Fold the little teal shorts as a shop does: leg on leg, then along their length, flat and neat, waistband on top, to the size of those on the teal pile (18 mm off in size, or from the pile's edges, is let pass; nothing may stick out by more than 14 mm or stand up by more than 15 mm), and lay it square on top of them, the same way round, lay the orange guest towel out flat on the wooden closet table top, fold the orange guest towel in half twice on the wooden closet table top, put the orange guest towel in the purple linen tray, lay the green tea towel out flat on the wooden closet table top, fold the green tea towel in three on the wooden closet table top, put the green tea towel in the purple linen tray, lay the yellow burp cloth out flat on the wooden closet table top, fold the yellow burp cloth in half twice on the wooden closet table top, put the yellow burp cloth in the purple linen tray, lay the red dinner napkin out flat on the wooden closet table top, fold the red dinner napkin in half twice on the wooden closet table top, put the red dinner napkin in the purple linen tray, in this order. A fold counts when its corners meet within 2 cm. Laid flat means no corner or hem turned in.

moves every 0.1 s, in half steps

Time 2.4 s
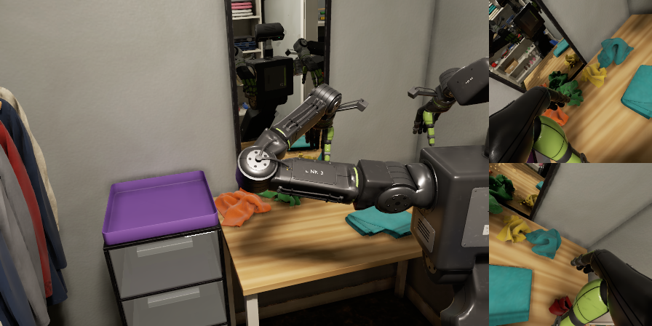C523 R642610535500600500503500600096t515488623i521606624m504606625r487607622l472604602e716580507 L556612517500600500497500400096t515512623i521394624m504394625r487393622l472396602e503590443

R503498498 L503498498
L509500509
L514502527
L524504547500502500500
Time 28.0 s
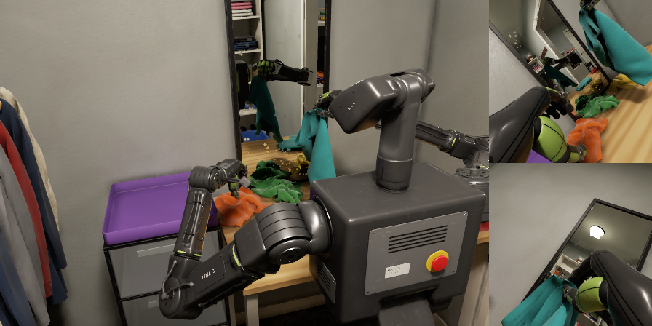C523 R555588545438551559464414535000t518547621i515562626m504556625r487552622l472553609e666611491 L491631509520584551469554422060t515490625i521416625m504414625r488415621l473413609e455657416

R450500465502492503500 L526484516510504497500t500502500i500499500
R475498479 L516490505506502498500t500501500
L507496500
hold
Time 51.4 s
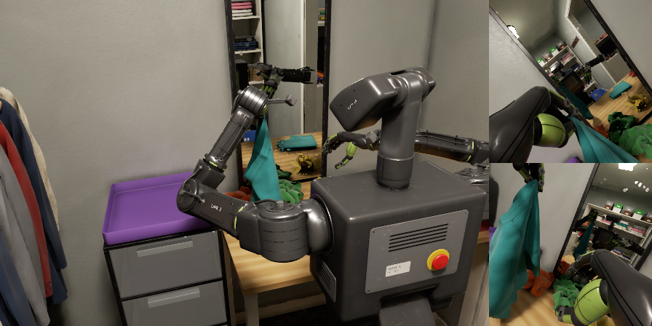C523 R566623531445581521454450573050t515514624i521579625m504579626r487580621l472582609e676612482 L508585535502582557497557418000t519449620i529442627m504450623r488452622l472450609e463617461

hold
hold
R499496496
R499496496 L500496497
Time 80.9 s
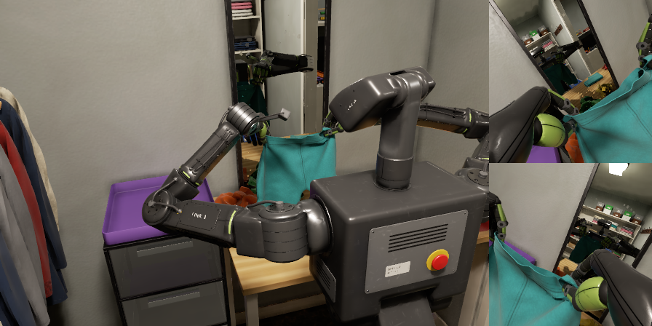C523 R560599523447581526460449576000t519548621i516559626m503551624r487550622l472551609e670592486 L510599512519589541497542409000t518448620i529443626m503450623r488452622l472450609e447614442

hold
hold
hold
hold
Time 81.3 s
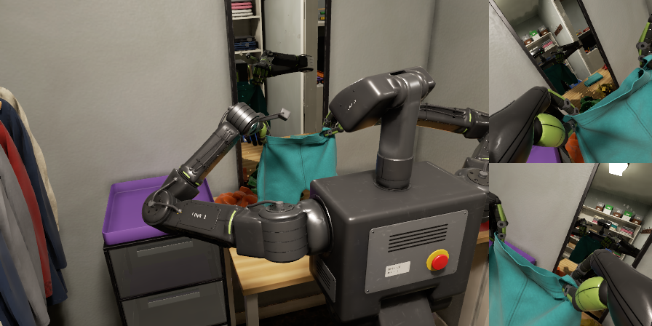C523 R560599523447581526460449576000t519548621i516559626m503551624r487550622l472551609e670592486 L510599512519589541497542409000t518448620i529443626m503450623r488452622l472450609e447614442

hold
B498500500
B489501499
B474502498
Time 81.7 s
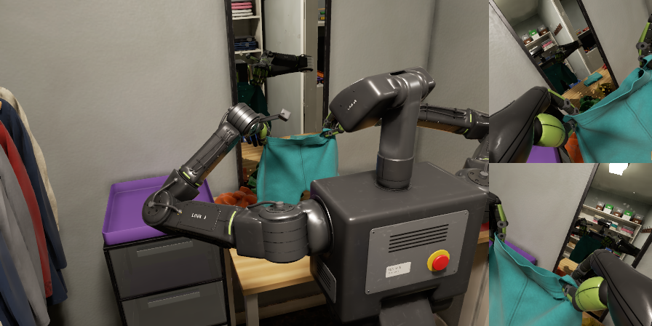C523 R561600520448581526460450577000t519548621i516559626m503551624r487550622l472551609e671592481 L511600509519590540496542409000t518448620i529443626m503450623r488452622l472450609e447614438

R503494488500500500500 B461502497
B457503497
B463503497
B479501498
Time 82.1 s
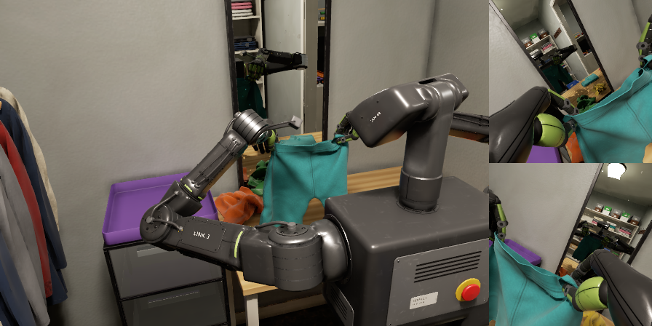C523 R565598501448581527461449576000t519548621i516559626m503551624r487550622l472551609e674592467 L515597490519589542495543410000t518448620i529443626m503450623r488452622l472450609e450614425

hold
hold
hold
hold
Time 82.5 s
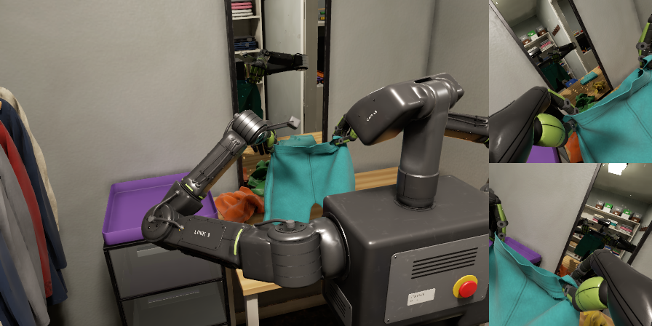C523 R564600506448581526460450577000t519548621i516559626m503551624r487550622l472551609e674592466 L514600495520590540496541409000t518448620i529443626m503450623r488452622l472450609e450614425

hold
hold
hold
hold
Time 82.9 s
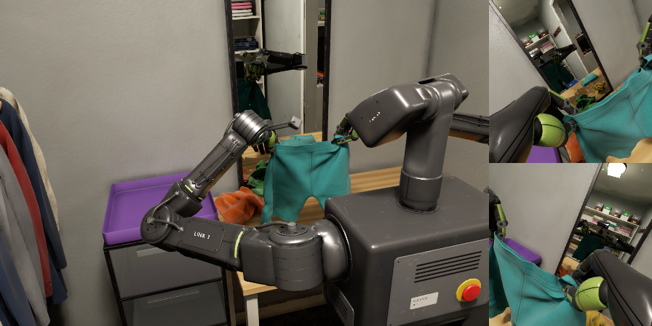C523 R565599503448581527461449577000t519548621i516559626m503551624r487550622l472551609e674592466 L515598492519589541496542410000t518448620i529443626m503450623r488452622l472450609e450614424

hold
hold
hold
hold
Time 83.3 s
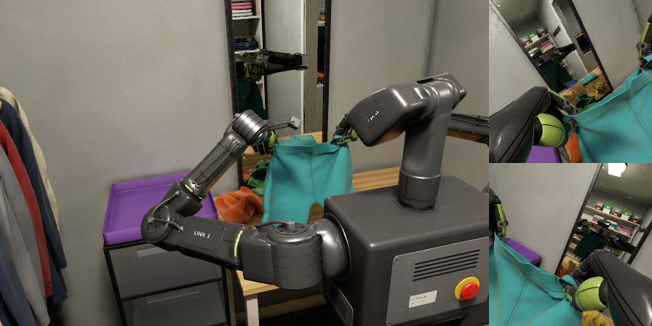C523 R565599504448581526460450577000t519548621i516559626m503551624r487550622l472551609e674592466 L515599493520589541496542409000t518448620i529443626m503450623r488452622l472450609e450614424

hold
hold
hold
hold
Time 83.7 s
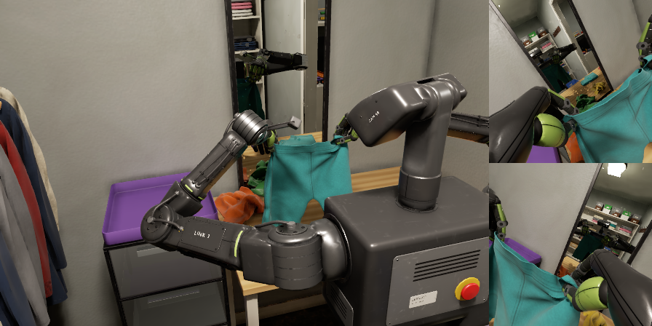C523 R565599504448581526461450577000t519548621i516559626m503551624r487550622l472551609e674592466 L514599493519589541496542409000t518448620i529443626m503450623r488452622l472450609e450614424

hold
hold
hold
hold
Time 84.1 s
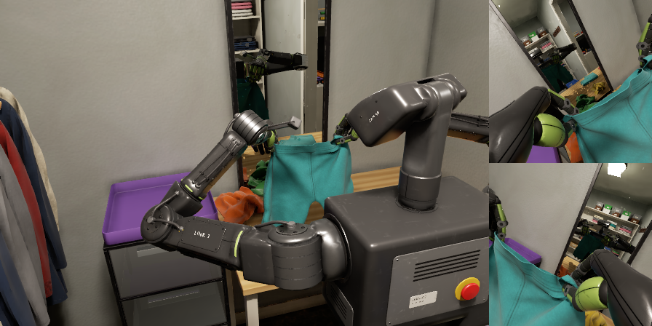C523 R565599504448581526461450577000t519548621i516559626m503551624r487550622l472551609e674592466 L515599493519589541496542409000t518448620i529443626m503450623r488452622l472450609e450614424

hold
hold
hold
hold
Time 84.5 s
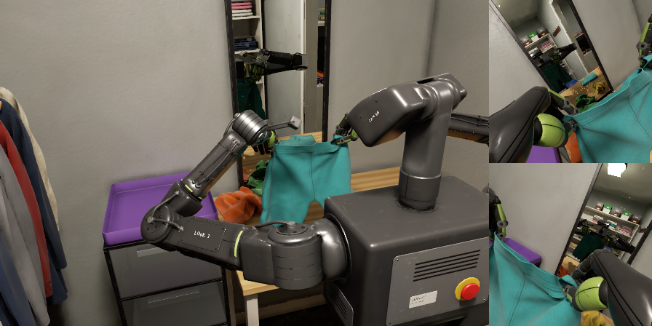C523 R565599504448581526461450577000t519548621i516559626m503551624r487550622l472551609e674592466 L515599493519589541496542409000t518448620i529443626m503450623r488452622l472450609e450614424

hold
hold
hold
hold
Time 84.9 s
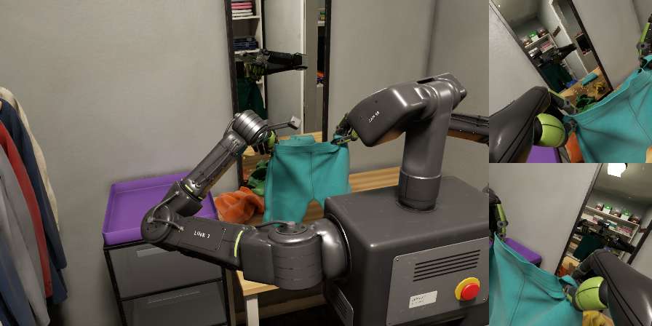C523 R565599504448581526461450577000t519548621i516559626m503551624r487550622l472551609e674592466 L515599493519589541496542409000t518448620i529443626m503450623r488452622l472450609e450614424

hold
hold
hold
hold
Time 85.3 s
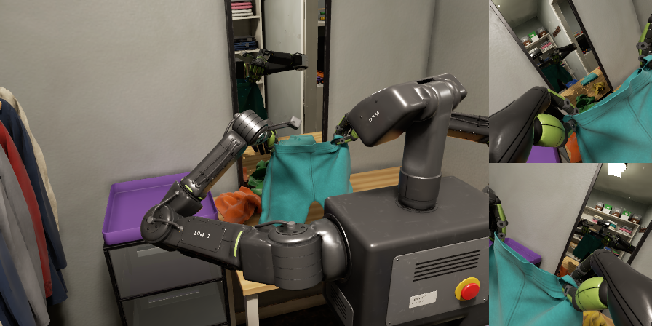C523 R565599504448581526461450577000t519548621i516559626m503551624r487550622l472551609e674592466 L515599493519589541496542409000t518448620i529443626m503450623r488452622l472450609e450614424

hold
hold
hold
hold
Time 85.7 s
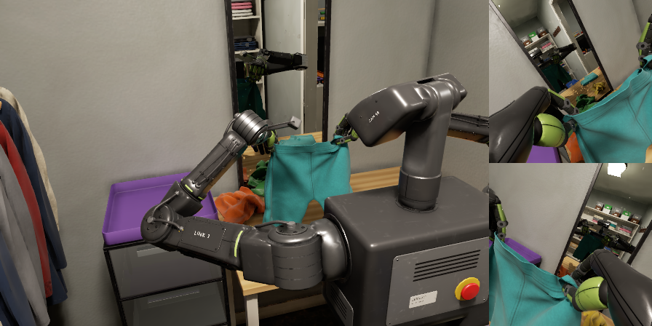C523 R565599504448581526461450577000t519548621i516559626m503551624r487550622l472551609e674592466 L515599493519589541496542409000t518448620i529443626m503450623r488452622l472450609e450614424

hold
hold
hold
R507498480498498497500 L506496478497502502500
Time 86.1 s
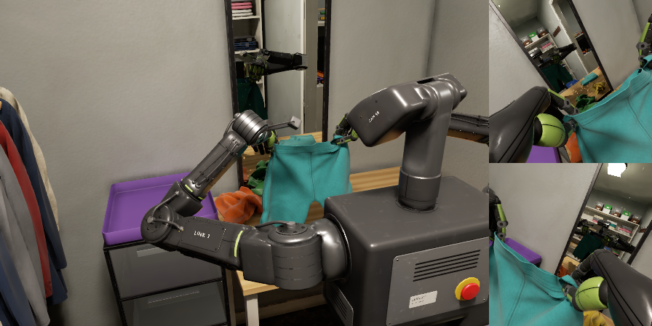C523 R565599504448581526460450577000t519548621i516559626m503551624r487550622l472551609e674592466 L515599493519589540495542409000t518448620i529443626m503450623r488452622l472450609e450614424

R513498461494498492500 L512496459492504503500
R522498442492496486500 L518498440489504505500
R527502428490494483500 L522502429486506505500
R528504430489492481500 L524506431485508506500
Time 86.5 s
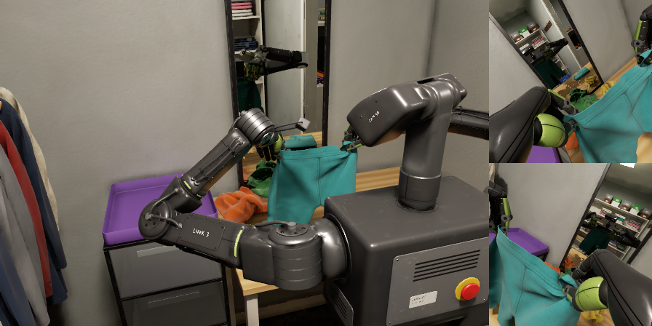C523 R570600491456588519453459578000t519548621i516559626m503551624r487550622l472551609e677589463 L519599480518593532491534406000t518448620i529443626m503450623r488452622l472450609e450611424

R524506438489492481500 L521510437483508507500
R521508450489492481500 L517512448483508507500
R518510460487494479500 L513514456483508507500
R513512471487494479500e494480499 L508514467483508507500
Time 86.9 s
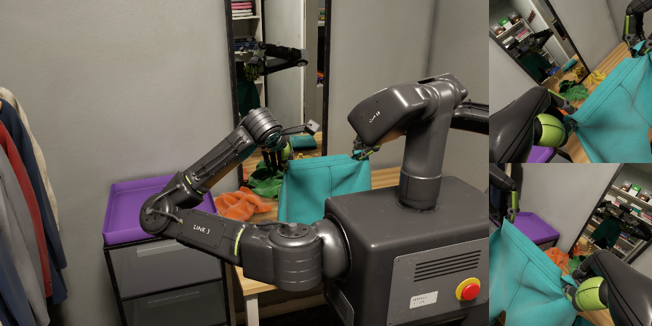C523 R575603481468594509444473578000t519548621i516559626m503551624r487550622l472551609e678586461 L522603469514597520483522404000t518448620i529443627m503450623r488452622l472450609e450607425

R506514481489492481500 L506516478483508507500e497484500
R503518490491494487500 L505518489488506504500e494486492
R502524499494498492500 L502524496492504503500e491498487
R501532504 L498532501
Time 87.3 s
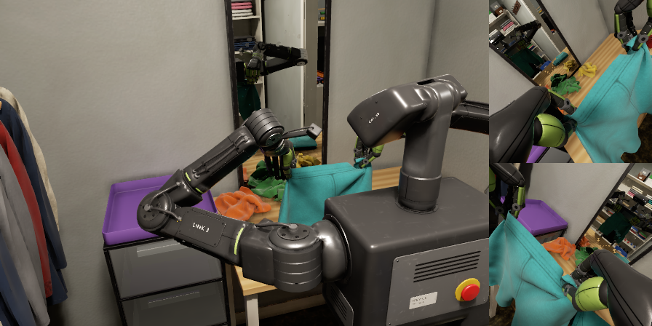C523 R575608479476597503440483578000t519548621i516559626m503551624r487550622l472551609e676585462 L523608467511599512479514403000t518448620i530443627m503450623r488452622l472450609e450605424

R499538506 L498538504
R498544511 L497542512
R497548522 L492546523
R492552543r500499500 L487552544
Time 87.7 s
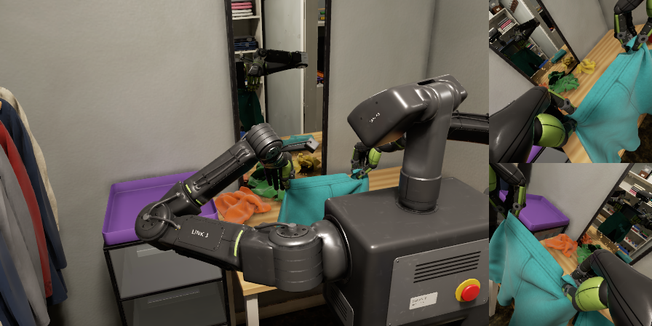C523 R574618483476597503440483578000t519548621i516559626m503551624r487550622l472551609e677590463 L522617471512599511479514403000t518448620i530443627m503450623r488452622l472450609e448611422

R488556561e493526515 L483556562
R485560575 L482558573e509550499
R485560581 L482560577
R487560574503502500500 L482564573503498500500
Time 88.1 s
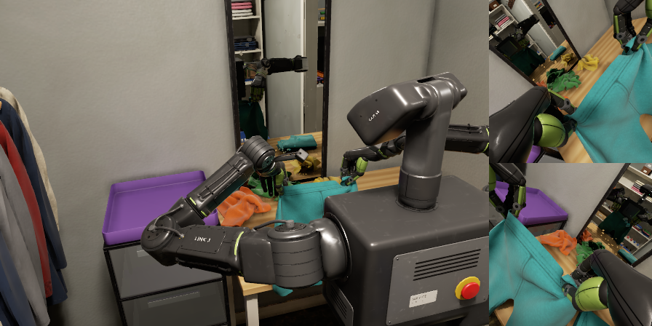C523 R571631498476597502440483578000t519548621i516559626m503551624r487549622l472551609e674596467 L519630486512599511479513403000t518448620i530443627m503450623r488452622l472450609e450621422

R488560568 L480562567503496500500
R487560564503504500500 L482562563504494499500
R487562564503506500500 L483564562506494501500
R487562564504506502500 L480566561506494501500
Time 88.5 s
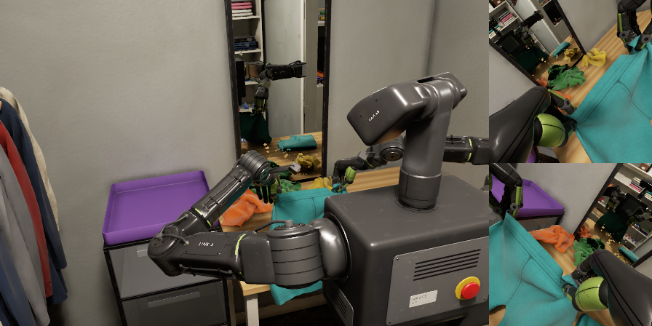C523 R568644512476597504442482579000t519548621i516559626m503551624r487549622l472551609e669602471 L515644500512598513482515403000t518448620i530443627m503450623r488452622l472450609e452628422

R488564561504506502500e473528517 L482566563506494501500
R490564561503506500500 L483564562504494499500
R490564561503506500500 L485562561504494499500
R488564561503506500500 L483560562506494501500
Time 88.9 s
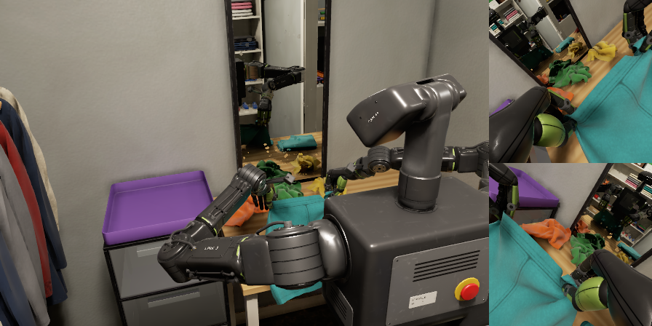C523 R565657525475597506445481581000t519548621i516559626m503551624r487549622l472551609e663609475 L512657514512598516486517402000t518448620i529443627m503450623r488452622l472450609e456635424

R486566559503506500500 L483562565504494502500e526518518
R488562561503506500500 L483560565504494502500
R488560565504506502500 L484558563506494501500
R488558565504506502500 L483560562506494501500
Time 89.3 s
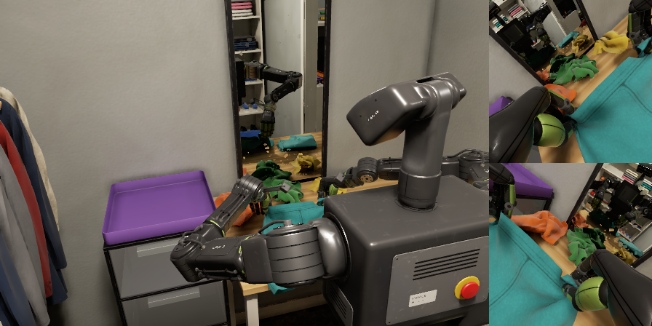C523 R562671539475596508448480583000t519548621i516559626m503551624r487549622l472551609e654615478 L509670528511598518490519402000t518448620i529443626m503450623r488452622l472450609e463639429

R488554565503506500500 L483556565507494502500
R488552568504506499500 L484552566506494505500
R488550568507508500500e436524514 L486550565506494508500
R487548567509508499500 L484550566507492510500
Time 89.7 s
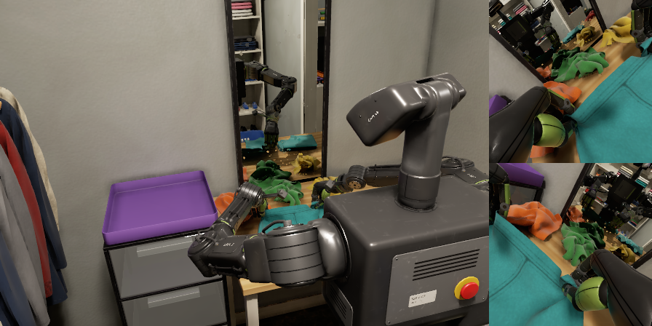C523 R558682554475596511452478585000t519548621i516559626m503551624r487549622l472551609e642621482 L506682542507597522493522403000t518448620i529443626m503450623r488452622l472450609e472642436

R487544564509506499500 L483548565507492510500
R492536553507506500500 L485538553507494510500
R495526541507504500500 L488526538506494508500
R500514520 L494512519
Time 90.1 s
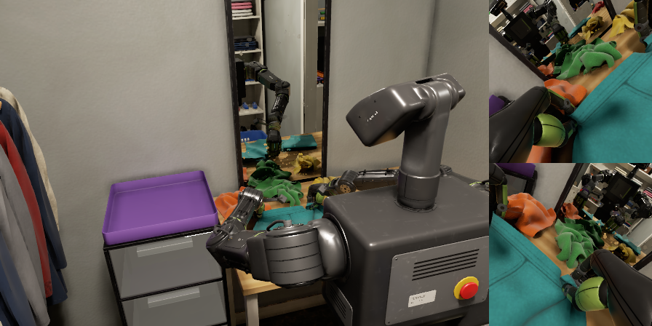C523 R556689564475596515454474585000t519548621i516559626m503551624r487549622l472551609e629625483 L504689553501597525497525403000t518448620i529443626m503450623r488452622l472450609e482642443

R502502506
L498500497
L498500497
hold
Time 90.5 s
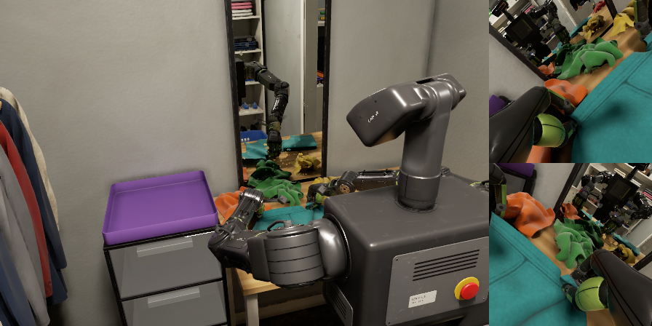C523 R556689565476596516454474585000t519548621i516559626m503551624r487549622l472551609e628626483 L503690553501597526497526403000t518448620i529443626m503450623r488452622l472450609e483642443

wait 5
R502498496
hold
R502502496 L496502498
R500506497 L493504498
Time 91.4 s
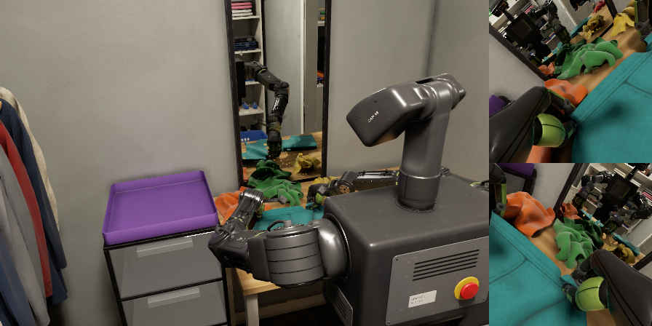C523 R556690565476596516454474585000t519548621i516559626m503551624r487549622l472551609e628626483 L503690554501597526497526403000t518448620i530443627m503450623r488452622l472450609e483642444

R500508497 L493506498
R503508498t500523487 L493508498t501481489i490522491
R504506499t499515493i504481493m501497499r500503500l500502500 L493506498t500489495i491517494m501502499r500497500l500497500
R506504501t496496501i504492497m500506501r500510500l499507500 L492504499500500500500t499508502i493507497m501494501r500489501l498491500
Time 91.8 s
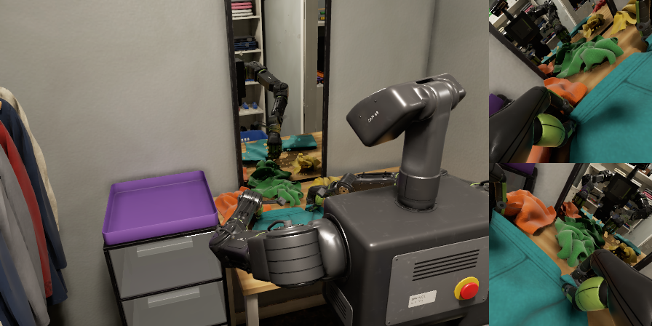C523 R556692565475596516454474585000t520548621i517560626m504550624r487549622l472552609e626628482 L503691554501597526497526403000t516448620i526440627m503449623r488452622l473450609e484642444

R507500502t495484503i503502499m500512502l500513500 L491500501t499520504i495498498m500491501r500487500l499487501
R507496502t492484503i501502499m500511502r500510500 L492498503t498521505i496501498m501490502r500493499l500491500
R506494501t492477502i501511499m500513501r501508500l501512500 L494494502t498527504i496493498m501484502r500492499l501490500
R506494501t493482501i501507500m500506500r500508500l500506500 L498492501t498520502i498493499m501491501r500493500
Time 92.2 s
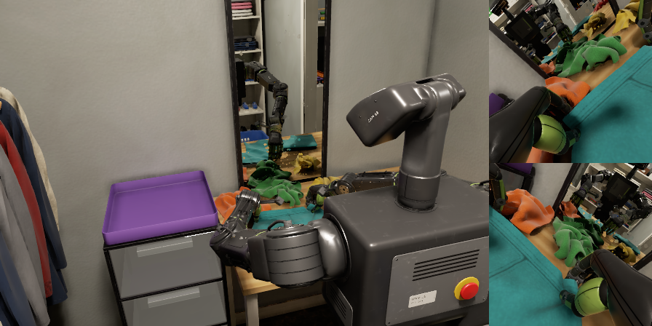C523 R557691567475595517455474585013t518535624i521563625m504563625r487561622l472565610e626628482 L501691555501597526497526403013t517466624i521438625m504438625r488440621l472437610e484641444

R507494500t494474500i500512500m500512500r500510500l501510500 L498492501t498525500i499489499m500489500r500487500l500491500
R508492497t494481499i500504500m500505500l500506500 L497490500t497518500i501495501m499496500r500492500l500493500
R508480494t496479498i500507500m500508500r500510500l500509500 L496478495t496519499i501493501m499493500r500491500l500490500
R510468493t497484498i500506500m500506500r500508500l500507500 L497464492t497516498i501493500m500493500r500492500l501491500
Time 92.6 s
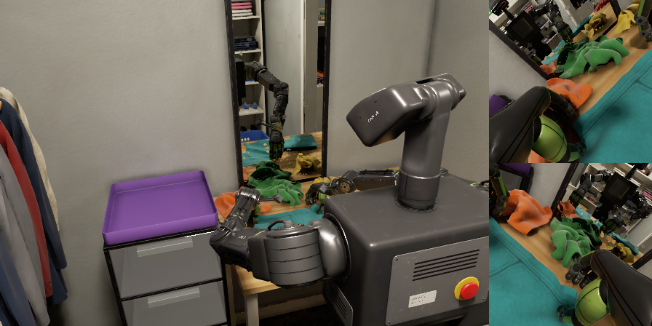C523 R558689567476596516455474585046t512512623i521573625m504573625r487572622l473575610e627626483 L500689555501597526497526403046t515489624i521428626m504428625r488428621l472426610e484640445

R509448491t501495500m500506500r500507500e525468507 L500446490t499505500e476480498
R509438489t503506502i500504500m500504500r500504500l500504499e526462506 L499438488t501494501i500495500m500496500r500495500l500495499
R509444489t503510502e522468503 L499444488t501490501m500498500
R506460491t502508501 L501458492
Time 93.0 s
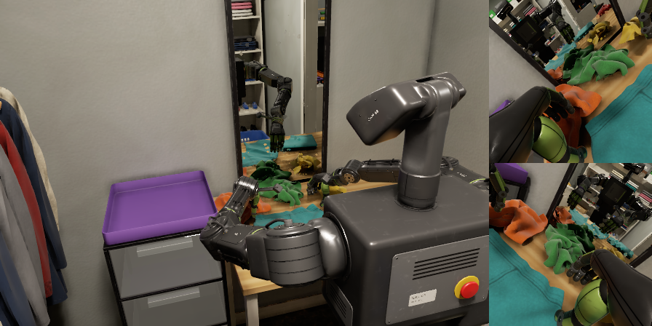C523 R560678566476596517455474585054t514510624i521579625m504579625r487579622l473581609e634619484 L500677554501597526497526404054t514490624i521421625m504421625r487421621l472418609e478636444

R502480493 L504480495t501496500
R502490496
hold
hold
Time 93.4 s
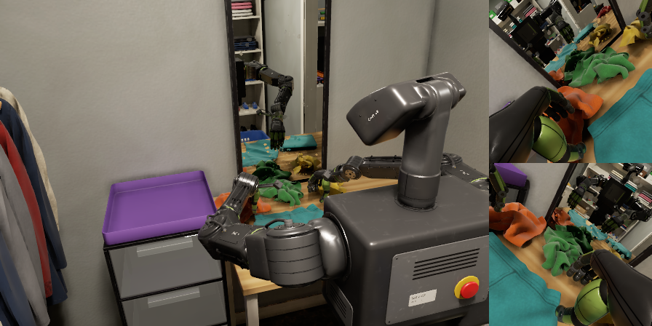C523 R561676566476596516454474585050t515514624i521579625m504579625r487579622l472582609e635618484 L500675553501597526497526403050t515486624i521421626m504421625r487420621l472418609e478635443

hold
hold
R501498494
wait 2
L501498494
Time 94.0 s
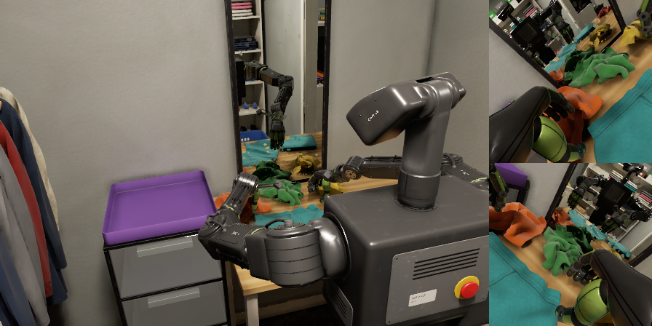C523 R561676566476596516454474585050t515514624i521579625m504579625r487579622l472582609e635618484 L500675553501597526497526403050t515486624i521421626m504421625r487420621l472418609e478635443

R501496492500496500500 L514498482500506500500
R504496485500492497500 L531498468498512501500
R506496478500486497500 L550496453497518502500
R508496474499480496500 L564496441495522504500
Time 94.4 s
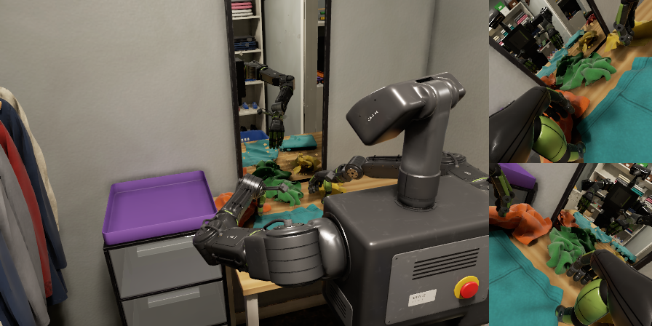C523 R562676563476596515448475581050t515514624i521579625m504579625r487579622l472582609e638617483 L508675546502597524487525404050t515486624i521421626m504421625r487420621l472418609e475637441

R512496472501478494500 L569498435494524505500
R509496471501478494500 L570500434494526505500
R510498473501480494500 L569498432494526502500
R509498471499478496500 L570496429494526502500
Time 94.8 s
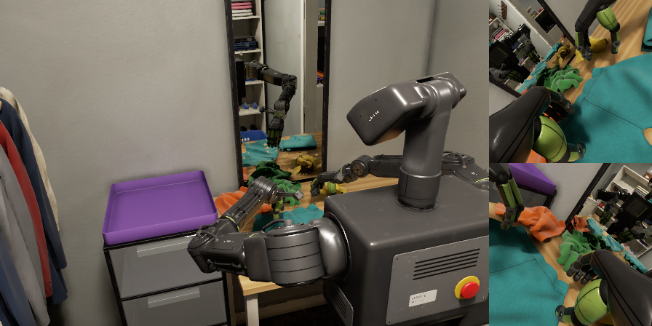C523 R564675557478597512434477572050t515514624i521579625m504579625r487579622l472582609e642618482 L523675532503598520468520407050t515486624i521421626m504421625r487420621l472418609e471640437

R510498473499478496500 L570496429494526502500
R508498474501478494500 L571494431495526504500
R510498473501478494500 L570496434494524505500
R509496471499480496500 L570496434492524503500e506498508
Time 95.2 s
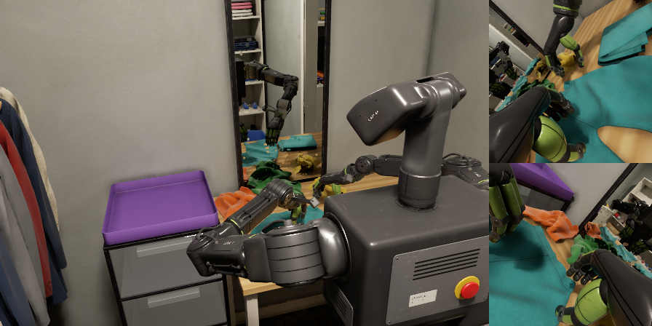C523 R566675552480598508423479560050t515514624i521579625m504579625r487579622l472582609e646619481 L538674517504599515451515414050t515486624i521421626m504421625r487420621l472418609e471641435

R509498471499480496500 L572496432494526502500e507496510
R508498474501478494500 L570496434495526504500
R508498474501478494500 L570494434495526504500
R507496472499478496500 L569494435494524502500
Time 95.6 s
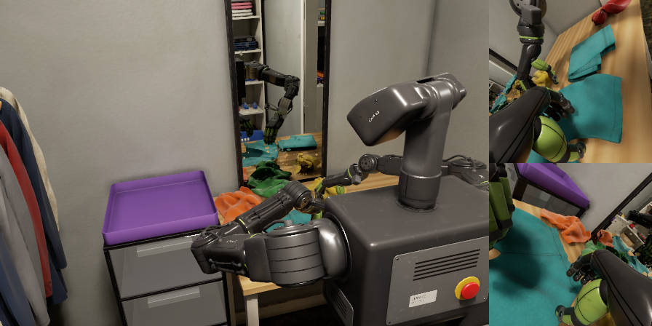C523 R568675547483598506413482547050t515514624i521579625m504579625r487579622l472582609e648621480 L554674503504599511435511424050t515486624i521421626m504421625r487420621l472418609e473641437

R507498472499478496500 L568496433494524502500
R507498472501480494500 L569496432495526504500
R509498471501480494500e504496499 L570496434495526504500
R507496472501478494500e503494500 L570498434495524504500
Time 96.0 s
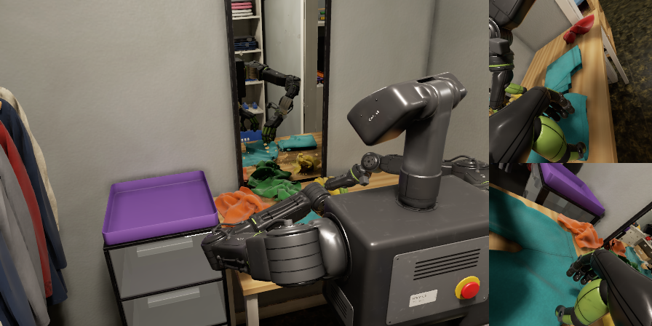C523 R570675541486599504406486532050t515514624i521579625m504579625r487579622l472582609e650621479 L569673489503600507422507437050t515486624i521421626m504421625r487420621l472418609e479642440

R507496472501478494500 L573498434495524504500
R507498472498478494500 L572498432494526505500
R507496472499480496500 L569496432495526504500
R506498474501480494500 L563496434494524502500
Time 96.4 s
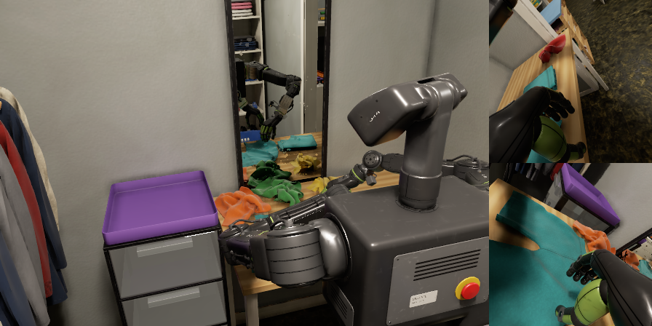C523 R572675535489599502402489517050t515514624i521579625m504579625r487579622l472582609e651621479 L584674474501600503412502453050t515486624i521421626m504421625r487420621l472418609e489643445

R506498478501484494500 L551496445494520502500
R504498485500488497500 L538496460497514502500
R501498492499494498500 L519498479
R499498496 L505498494500502500500
